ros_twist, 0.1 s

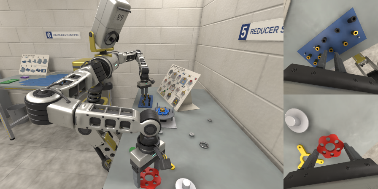R 296 -526 56, 0 0 -100, -75 -66 0, 81. L 295 193 50, 0 0 -100, -81 -58 0, 23. Base. Camera 275 -854 485, 0 93 -38, 100 0 1

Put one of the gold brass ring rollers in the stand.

right_twist: {linear: {x: 0.064, y: 0.264, z: 0.076}, angular: {x: 0.02, y: -0.01, z: -0.18}}
right_gripper: {position: 0.071}
left_twist: {linear: {x: 0.000, y: 0.000, z: 0.000}, angular: {x: 0.00, y: 0.00, z: 0.00}}
left_gripper: {position: 0.023}
cmd_vel: {linear: {x: 0.000, y: 0.000}, angular: {z: 0.00}}
